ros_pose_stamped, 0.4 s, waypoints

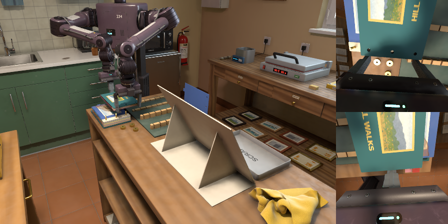R 399 91 88, 7 8 -99, 77 -64 0, 0. L 545 271 89, -7 -8 -99, -77 64 0, 106. Base. Camera 1556 823 603, -85 -29 -43, -32 95 0
right_pose: {position: {x: 0.3986, y: 0.0915, z: 0.0876}, orientation: {x: -0.905, y: -0.423, z: -0.049, w: 0.021}}
right_gripper: {position: 0.0000}
left_pose: {position: {x: 0.5449, y: 0.2705, z: 0.0889}, orientation: {x: 0.423, y: -0.905, z: 0.024, w: 0.049}}
left_gripper: {position: 0.1061}
base: {forward: 0.0000, left: 0.0000, turn_left: 0.000}

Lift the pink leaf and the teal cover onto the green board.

right_pose: {position: {x: 0.3414, y: 0.1345, z: 0.0890}, orientation: {x: -0.904, y: -0.421, z: -0.062, w: 0.030}}
right_gripper: {position: 0.0001}
left_pose: {position: {x: 0.4777, y: 0.2990, z: 0.0860}, orientation: {x: 0.420, y: -0.905, z: 0.029, w: 0.063}}
